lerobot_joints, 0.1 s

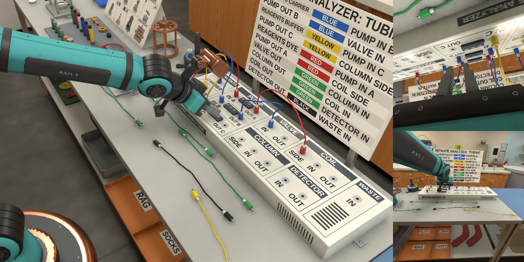R joints 23 -8 119 20 24 -25, 673 -223 129, 72 -15 -68, 21 98 0, 20. Camera 105 -848 769, 48 59 -65, 78 -63 0
{"j1.pos": 22.7, "j2.pos": -8.4, "j3.pos": 119.1, "j4.pos": 19.8, "j5.pos": 23.5, "j6.pos": -25.2, "grip.pos": 18}

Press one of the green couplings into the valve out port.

{"j1.pos": 20.9, "j2.pos": -8.9, "j3.pos": 116.5, "j4.pos": 4.3, "j5.pos": 34.4, "j6.pos": -5.8, "grip.pos": 18}
